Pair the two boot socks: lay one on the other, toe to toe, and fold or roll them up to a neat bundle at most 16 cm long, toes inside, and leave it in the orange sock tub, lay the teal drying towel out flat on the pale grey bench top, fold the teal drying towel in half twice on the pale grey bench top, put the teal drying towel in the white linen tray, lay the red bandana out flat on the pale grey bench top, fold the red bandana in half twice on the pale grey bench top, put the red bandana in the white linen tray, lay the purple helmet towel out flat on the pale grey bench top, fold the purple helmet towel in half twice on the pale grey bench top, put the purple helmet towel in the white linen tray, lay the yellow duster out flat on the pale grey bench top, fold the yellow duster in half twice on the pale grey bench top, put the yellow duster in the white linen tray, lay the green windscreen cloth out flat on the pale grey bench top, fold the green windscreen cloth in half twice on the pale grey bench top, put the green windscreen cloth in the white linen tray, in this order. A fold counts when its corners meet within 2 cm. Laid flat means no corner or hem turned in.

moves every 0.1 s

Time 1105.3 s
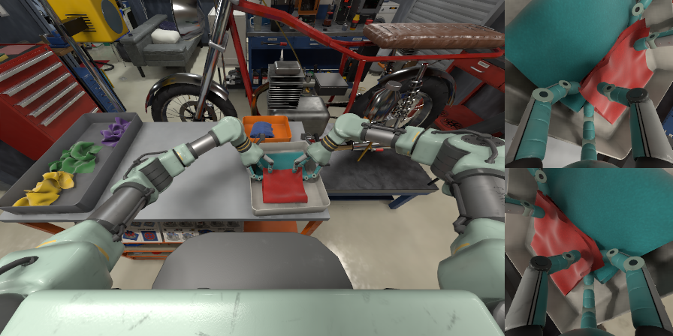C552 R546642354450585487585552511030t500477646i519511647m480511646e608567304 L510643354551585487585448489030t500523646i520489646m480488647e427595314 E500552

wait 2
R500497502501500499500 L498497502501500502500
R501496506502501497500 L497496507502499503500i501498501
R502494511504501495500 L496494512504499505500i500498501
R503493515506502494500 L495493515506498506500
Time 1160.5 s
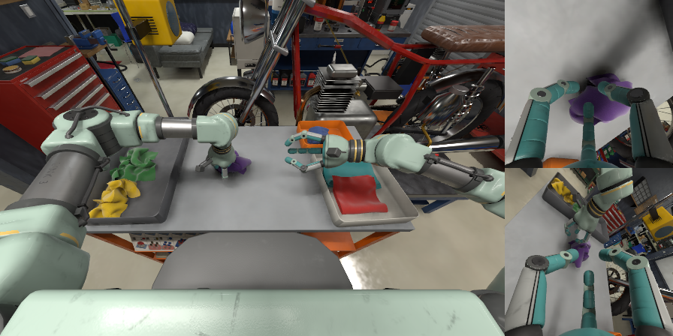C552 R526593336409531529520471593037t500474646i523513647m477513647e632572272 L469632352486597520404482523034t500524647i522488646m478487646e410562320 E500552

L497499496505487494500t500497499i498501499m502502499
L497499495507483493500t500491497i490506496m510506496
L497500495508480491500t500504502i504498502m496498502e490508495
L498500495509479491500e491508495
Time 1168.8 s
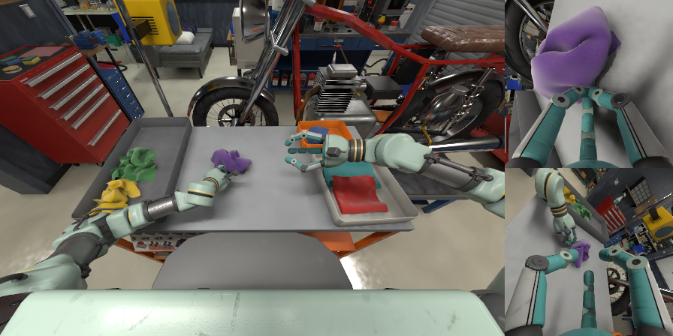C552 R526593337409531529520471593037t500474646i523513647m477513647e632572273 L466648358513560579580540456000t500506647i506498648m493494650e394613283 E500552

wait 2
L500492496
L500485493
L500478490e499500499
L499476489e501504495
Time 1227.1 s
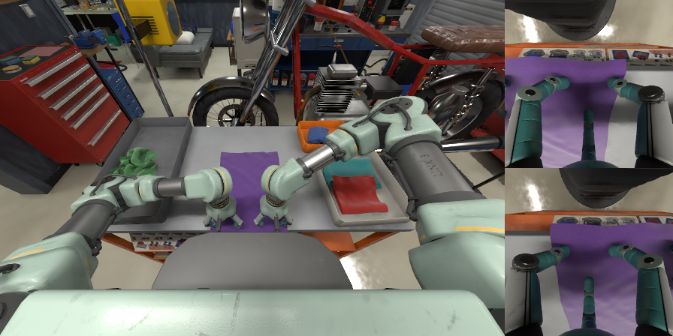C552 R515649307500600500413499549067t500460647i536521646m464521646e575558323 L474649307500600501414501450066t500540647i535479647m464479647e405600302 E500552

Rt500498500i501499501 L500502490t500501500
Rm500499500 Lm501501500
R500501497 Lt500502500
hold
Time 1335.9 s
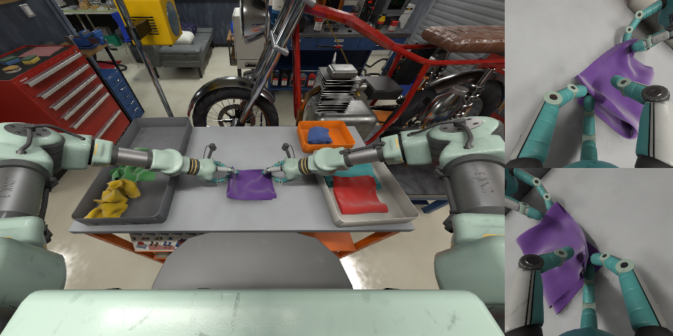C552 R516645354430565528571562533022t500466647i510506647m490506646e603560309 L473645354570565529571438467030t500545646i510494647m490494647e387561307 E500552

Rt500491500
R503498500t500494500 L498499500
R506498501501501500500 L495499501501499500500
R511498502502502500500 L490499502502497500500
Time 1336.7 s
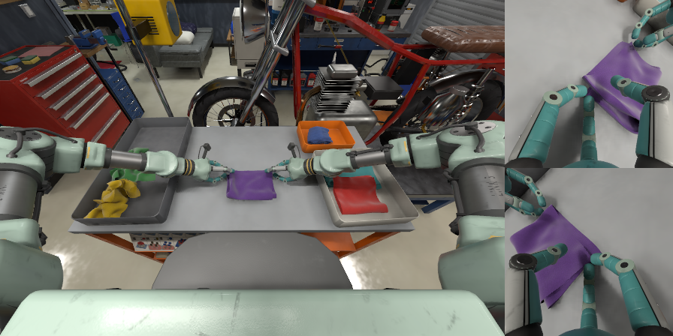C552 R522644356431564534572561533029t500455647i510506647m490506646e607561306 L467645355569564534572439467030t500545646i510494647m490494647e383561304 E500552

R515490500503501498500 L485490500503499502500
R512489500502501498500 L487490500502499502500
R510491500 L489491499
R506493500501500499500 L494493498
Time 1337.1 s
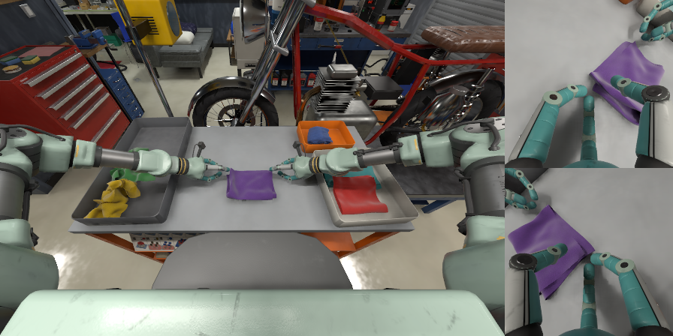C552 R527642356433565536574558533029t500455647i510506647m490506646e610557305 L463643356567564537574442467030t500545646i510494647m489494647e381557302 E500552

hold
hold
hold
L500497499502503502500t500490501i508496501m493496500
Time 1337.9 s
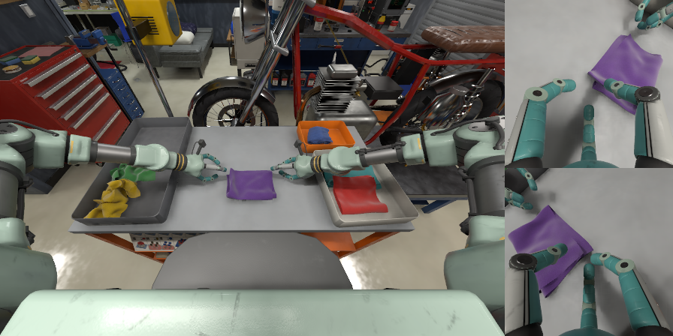C552 R528641357433565536574558534029t500455647i510506647m490506646e610556304 L462640356567568531573450454050t500534646i528484647m472484646e381555302 E500552

L503490497508520510500t500499500
L504491497508520510500
L504492496508520510500
L505493496507520510500
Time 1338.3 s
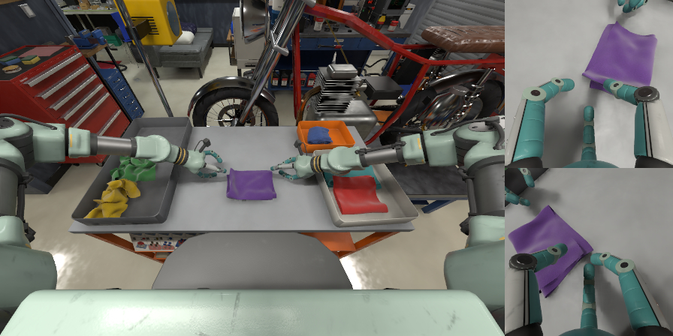C552 R527641357433565536574558534029t500455647i510506647m490506646e610556304 L463638355565573523565463434051t500534646i529483647m471483646e382553303 E500552

L505494495507520511500
L505495496507520510500
L506495496508519510500
L506496495508519510500
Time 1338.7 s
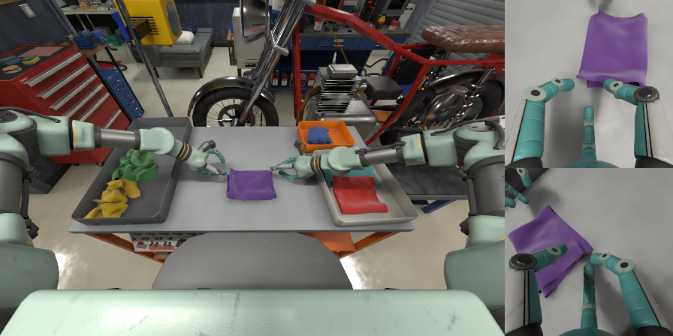C552 R527641357433565536574558534029t500455647i510506647m490506646e610556304 L464637354560578515552475418051t500534646i529483647m471483646e384552305 E500552

L507496494508520511500e515490512
L508497494508520511500e516490512
L508498494509519510500e515493511
L510500493510519510500e514499510
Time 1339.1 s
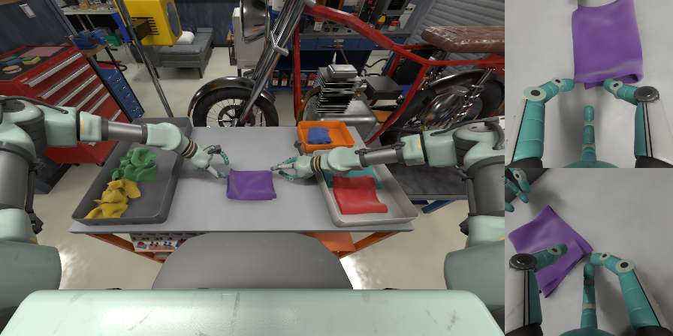C552 R527641356433565536574558534029t500455647i510506647m490506646e610556304 L467636352554584510535489407051t500534646i529483647m471483646e389548308 E500552

R500499498 L512501492510518509500e513499509
L516501493511519509500e514502510
L517503492511518509500e516504511
L518505492511518509500e518505512
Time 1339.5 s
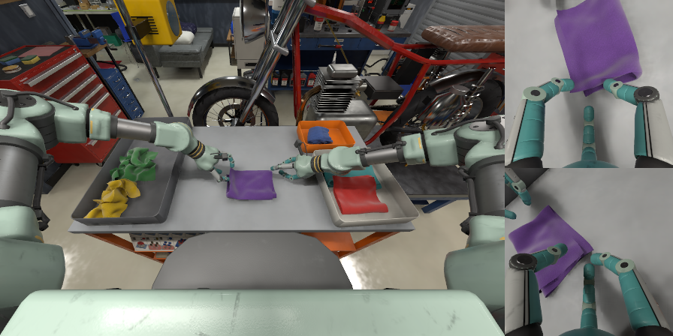C552 R527641356433565536574558534029t500455647i510506647m490506646e610556304 L471637350547588510515503401051t500534646i529483647m471483646e393547311 E500552

L518506491511518509500
L516506492510515508500
L513504493508512506500
hold
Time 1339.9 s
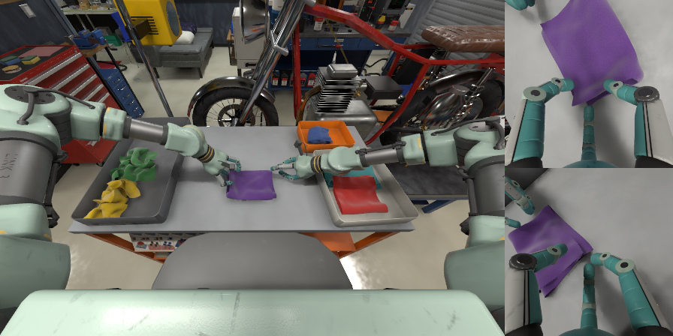C552 R527641356433565536574558534029t500455647i510506647m490506646e610556304 L476639349541590512499514401051t500534646i529483647m471483646e398547315 E500552

L503500497
hold
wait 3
L499500498
L498502498
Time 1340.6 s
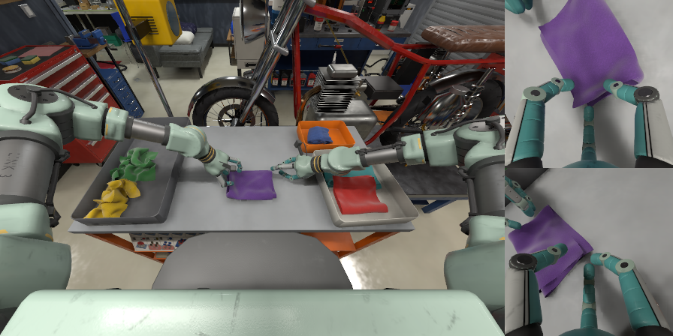C552 R527641356433565536574558534029t500455647i510506647m490506646e610556304 L476640348541590512496515401051t500534646i529483647m471483646e399547315 E500552

L497505498
L497507499
L497508499500499500500
L498509499
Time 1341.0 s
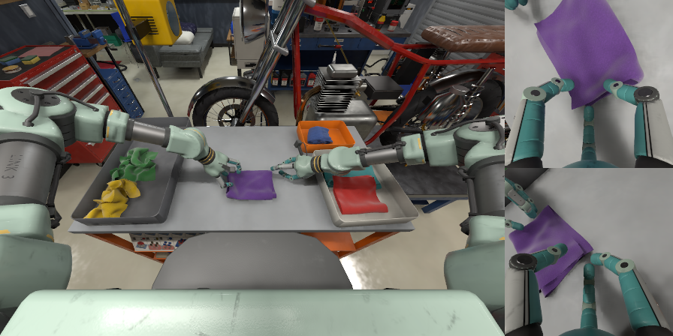C552 R527641356433565536574558534029t500455647i510506647m490506646e610556304 L476642348541590512496515401051t500534646i529483647m471483646e399549315 E500552

L499508499
L501508498
L502508498500501500500
L503509498500502500500
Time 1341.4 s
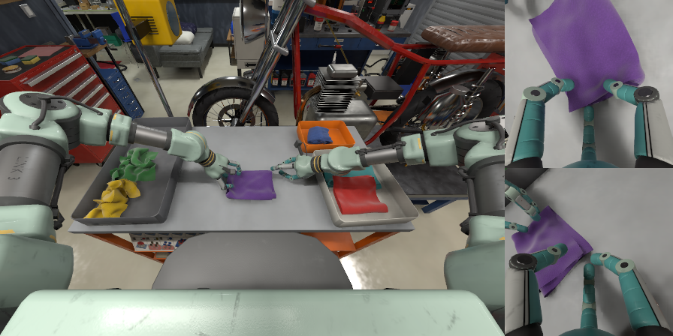C552 R527641356433565536574558534029t500455647i510506647m490506646e610556304 L476645348541590512497515401051t500534646i529483647m471483646e399551315 E500552

L502507499
L501505499501502500500
hold
L500501498
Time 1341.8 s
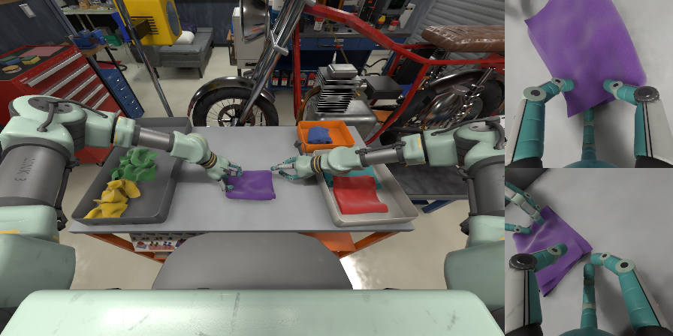C552 R527641356433565536574558534029t500455647i510506647m490506646e610556304 L476647348541590512495515401051t500533646i529483647m471483646e400553316 E500552

hold
hold
Lm500500501
hold
hold
L500500498t500501501
hold
hold
Lt500501500
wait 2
L500500496500505500500t500504500i503498500m496498500
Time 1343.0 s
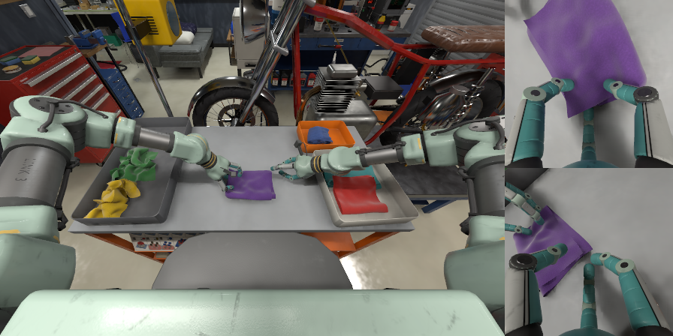C552 R527641356433565536574558534029t500455647i510506647m490506646e610556304 L476647348541590512494516401051t500534647i529483647m472483647e400553316 E500552

L501499495500509500500t500505500m495498500
L501499495500509500500t500505500m494498500
Lt500504500m495498500
hold
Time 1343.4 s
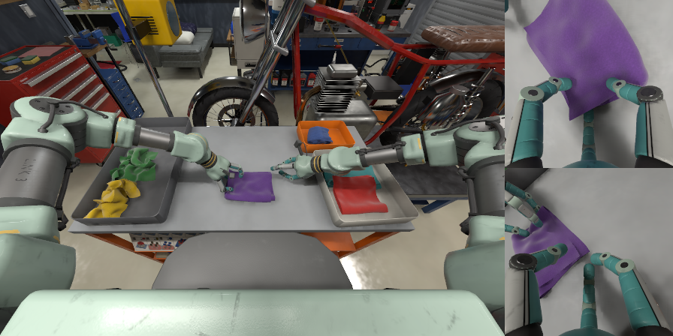C552 R527641356433565536574558534029t500455647i510506647m490506646e610556304 L477647347541591509486516402059t500538647i532481647m468481646e400554316 E500552

hold
Lt500500499i498501499m499500500
Lt500493499i491505498m507505499
L499500498501502500500t500494499i493504498m506504499
L500499496501505500500t500499500i499501500m502501500
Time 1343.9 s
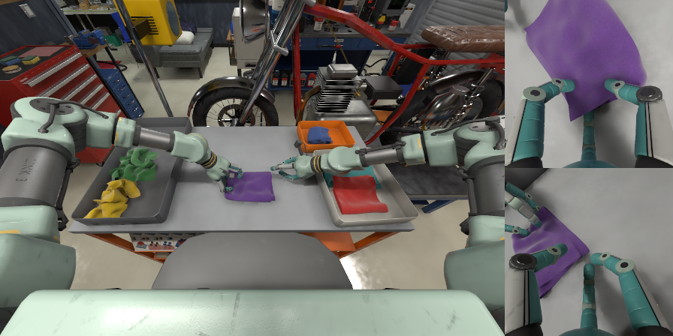C552 R527641356433565536574558534029t500455647i510506647m490506646e610556304 L477647347541591508486516402052t500536646i528484646m470483646e400554316 E500552

L500498495501507500500t500506501i508496501m494497501
Lt500507501i510495501m492495501
Lt500506501
L500499498t500505501m495497501
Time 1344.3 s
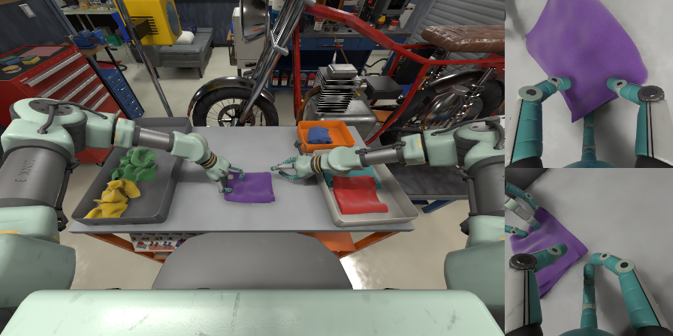C552 R527641356433565536574558534029t500455647i510506647m490506646e610556304 L477647346542591507480516403062t500540646i534481646m467481646e400554315 E500552

Lm496498501
Lt500503500m496498501
Lt500504500i502498501m494497501
L500499497500503500500t500506500i504497501m492496501
L500499495501506500500t500506499m491495500
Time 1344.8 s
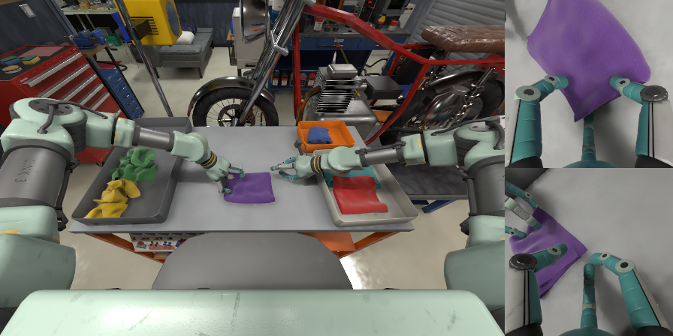C552 R527641356433565536574558534029t500455647i510506647m490506646e610556304 L477647346542591506479516404069t500544647i537479647m465479646e400554316 E500552

L500499494i502499500m491496501
L500500495500504500500m492497500
L500500497t500502500i499501499m496499500
Lt500494500i492505498m507505499
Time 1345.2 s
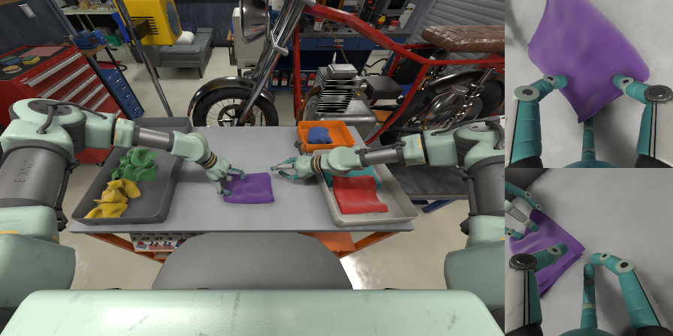C552 R527641357433565536574558534029t500455647i510506647m490506646e610556304 L477647345542591505474517405077t500548646i538478647m460476646e399554315 E500552

L500500499500500500500t500487499i485509497m515510497
Lt500483497i482510495m520513495
Lt500488498i488507497m514508497
Lt500494500i495503500m506504500
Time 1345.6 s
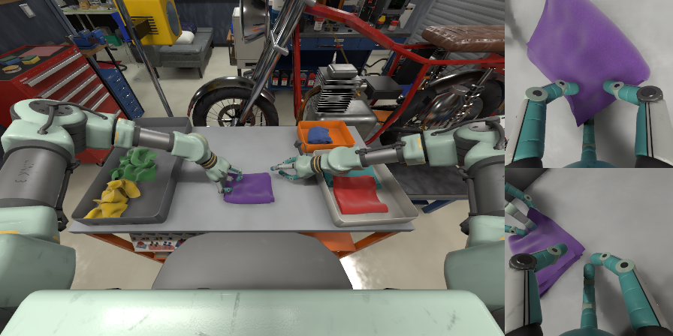C552 R527641356433565536574558534029t500455647i510506647m490506646e610556304 L477647345542591505474517405038t500532644i521488642m478488642e400554315 E500552

Lt500510503i515491504m486492504
Lt500514503i518490504m482490504
hold
L500498499t500505500
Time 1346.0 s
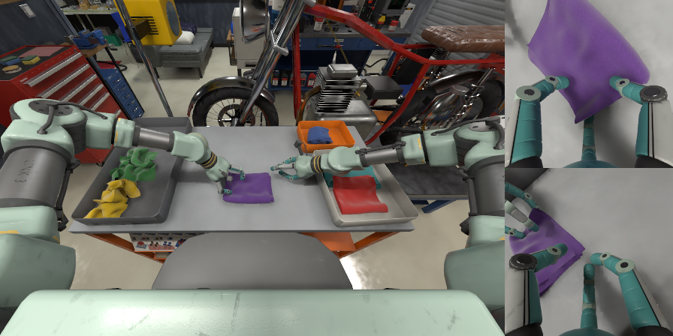C552 R527641356433565536574558534029t500455647i510506647m490506646e610556304 L477647345542591505474517405069t500544647i537479647m465480646e400554315 E500552

Li503498500m494497500
Lm495497500
Lm495497500
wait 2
Lm496499501
hold
L499499498502499501500
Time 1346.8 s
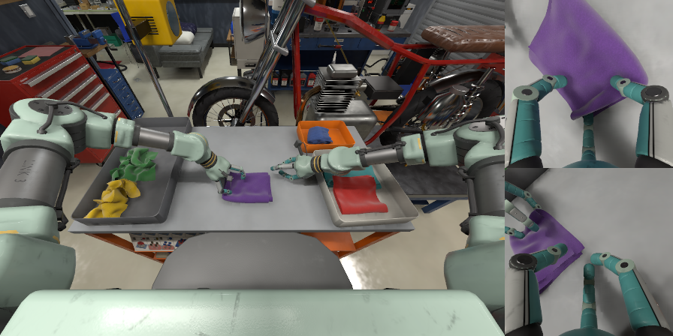C552 R527641356433565536574558534029t500455647i510506647m490506646e610556304 L477647345542591505474517405074t500545647i539478647m461477646e400554316 E500552

L499497498506498501500m497500501
L498496497507494502500e495502497
L497496497506488501500
L495496497504482501500m501501500
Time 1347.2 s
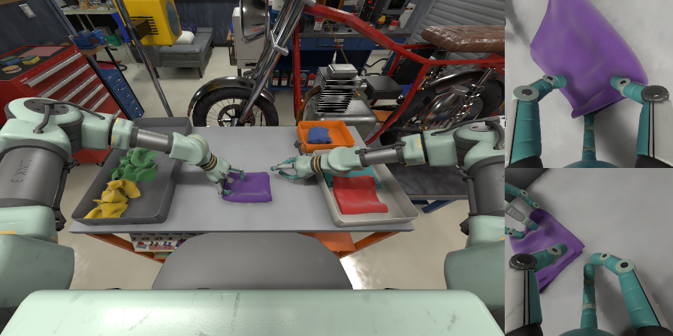C552 R527641356433565536574558534029t500455647i510506647m490506646e610556304 L476646345540591512479522405076t500545647i539478647m458477647e398554315 E500552

L493496498504480501500m502501499
L493494499502482500500m503501499
L493492499500487500500
L494489500498492499500m501500500
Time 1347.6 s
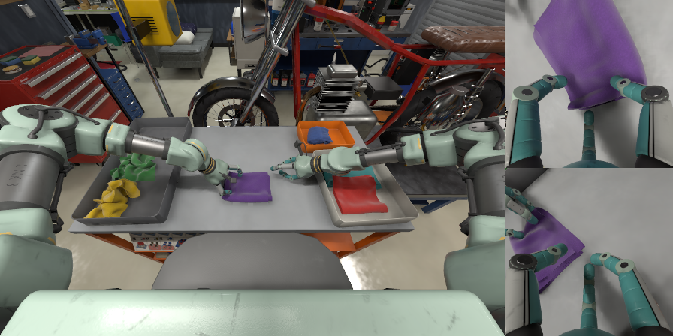C552 R527641356433565536574558534029t500455647i510506647m490506646e610556304 L474645345536591522498525403074t500545647i539478647m461478646e395556313 E500552

L496487499498495499500
L497487499498497499500
L498486499498498499500
L498487500
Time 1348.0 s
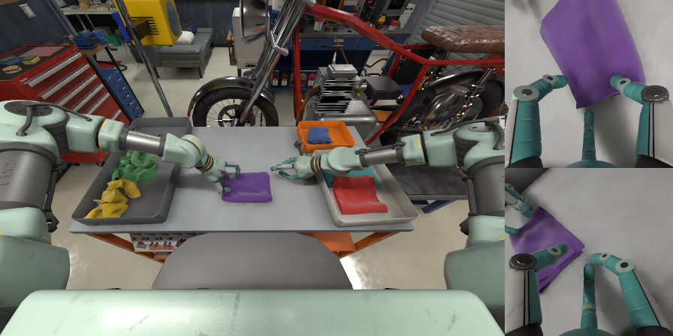C552 R527641356433565536574558534029t500455647i510506647m490506646e610556304 L473641345535591522503522403074t500545647i539478647m461478646e394553312 E500552

L498489499499499499500
L499493499
hold
hold
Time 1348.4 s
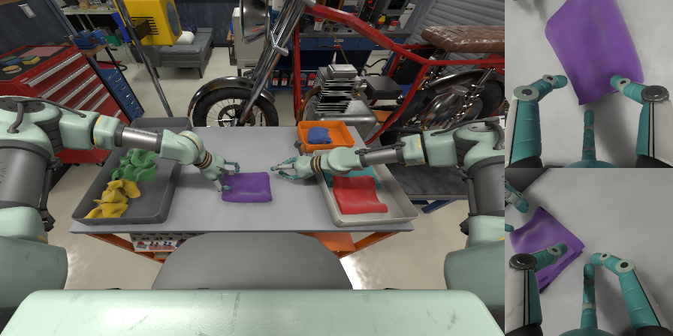C552 R527641356433565536574558534029t500455647i510506647m490506646e610556304 L473639346536591521504521402074t500545647i539478647m461478646e393551312 E500552

hold
R499497499502497499500t500516500i515508500m485508500 L498498500499500499500
R499495499503492497500 L496498501498499498500
R499493498505486495500 L492498502497499497500
R498492497506482494500i506504500e503509497 L490498502496499497500
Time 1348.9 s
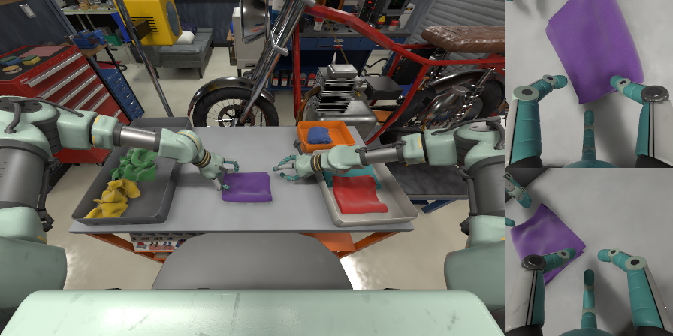C552 R527641356432565533573555540039t500470647i523513646m478513646e610556304 L472638346537591520505520402074t500545647i539478647m461478646e392551311 E500552

R498492497507479493500 L490498502496500496500
R498492497507478493500 L491498502496500496500e494499496
R498492497507478492500 L491497503496500495500e494500496
R496492497507478493500 L491497503496499495500
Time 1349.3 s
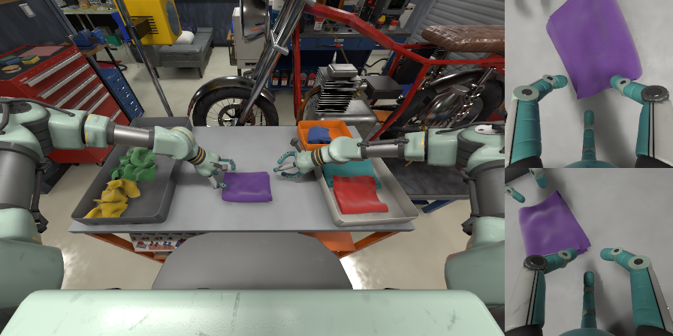C552 R527638355431569522565546561041t500471647i525515647m475514647e611558303 L469638347541590516506515401074t500545647i539478647m461478646e390550309 E500552

R495493496507477493500 L491497503495499496500
R495494496507477493500 L491498502495499496500
R495494495507477492500 L491498503495499496500
R495494496507478492500 L492498502496499495500
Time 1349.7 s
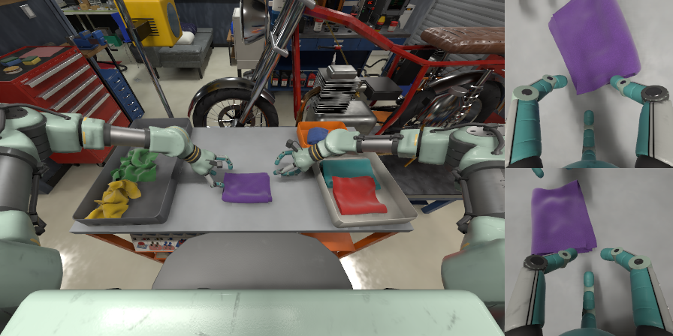C552 R526638354433573510550536579041t500471647i525515647m475514647e609560305 L466639348545588511508509401074t500545647i539478647m461478646e387552308 E500552

R494494495507478493500 L492498502496500495500
R494495495507478493500 L493498502496500495500
R494496494507478493500 L493498503495500496500
R494496494508477493500 L494498503495499496500
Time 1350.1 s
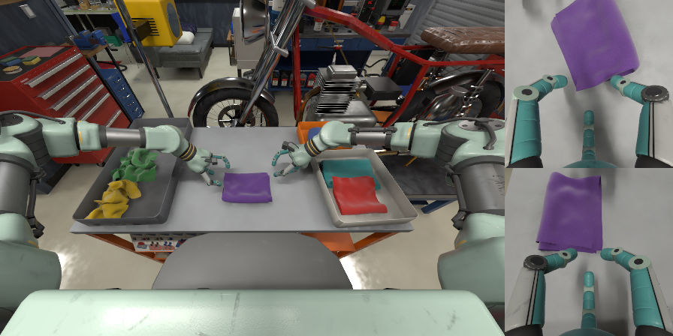C552 R524637353437577501534527590041t500471647i525515647m475514647e605559308 L464638349550586508508504400074t500545647i539478647m461478646e385555306 E500552

R495498494509478494500 L493499502496498496500
R494498493510478496500 L493499502497498497500
R494499492511478497500 L494499502497498497500
R493499492511478498500 L494499503497498498500
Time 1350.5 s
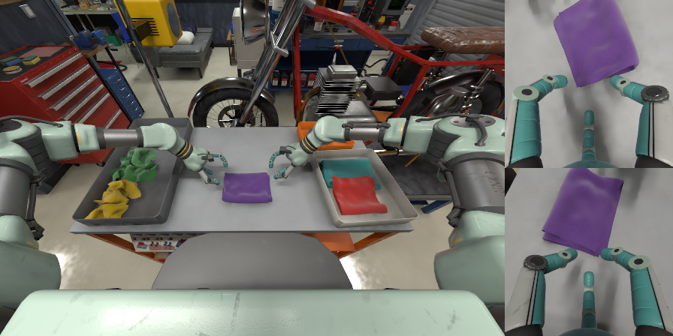C552 R522637351443582493508514599041t500471647i525515647m475514647e602559310 L462638350553584504510499401074t500545647i539478647m461478646e384557304 E500552

R493500491512478498500 L495499503497497498500
R492500492512479498500 L495498503497497498500
R492500491512479498500 L495499503497497498500
R492500492512479499500 L495499502497497497500
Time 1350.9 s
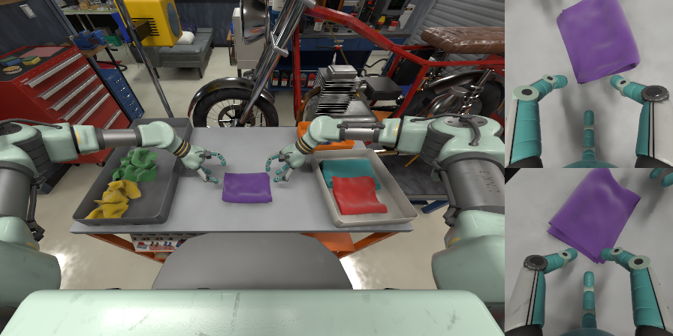C552 R520637348447584491484501599041t500471647i525515647m475514647e600560311 L460638352555583503513495401074t500545647i539478647m461478646e383558304 E500552

R492500491512478499500e491501506 L495499502497497497500
R492500490511478499500 L496499502497497497500
R491501490512478498500 L496498502497498498500
R491501490512479498500 L496498503497498498500
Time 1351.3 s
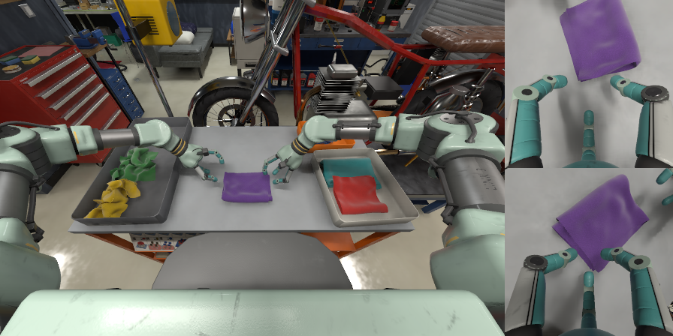C552 R518637346450586489460489591041t500471647i525515647m475514647e599559312 L458637353558582502516491402074t500545647i539478647m461478646e382559303 E500552

R490501489512479498500 L496497503498497498500
R490502489511479498500 L496499502498497498500
R490503488511478498500 L496499502497497498500
R490504489511479498500 L496499502497498498500
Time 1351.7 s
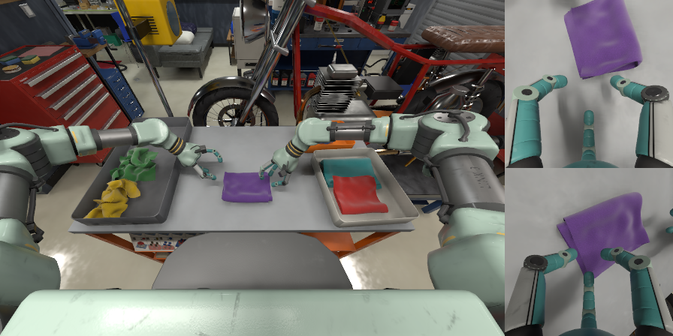C552 R514638343455589489440479577041t500471647i525515647m475514647e596559314 L457637354560580501519488403074t500545647i539478647m461478646e382560302 E500552

R491503491510482499500 L497499501497498498500
R493502492508486499500 L499499501
R496501495
R498500496502496500500
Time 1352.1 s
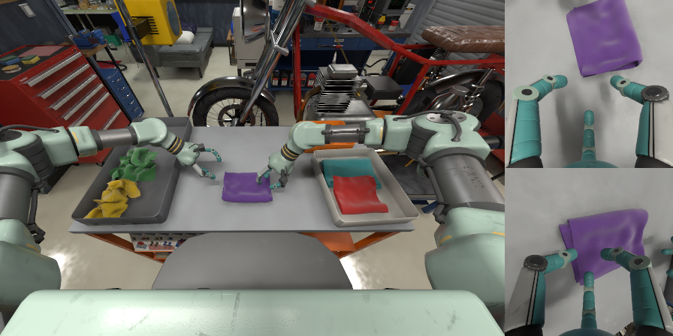C552 R512639340458590490427473563041t500471647i525515647m475514647e594560315 L456637355561579500520485403074t500545647i539478647m461478646e382561302 E500552

hold
hold
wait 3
R501501499
R500503499
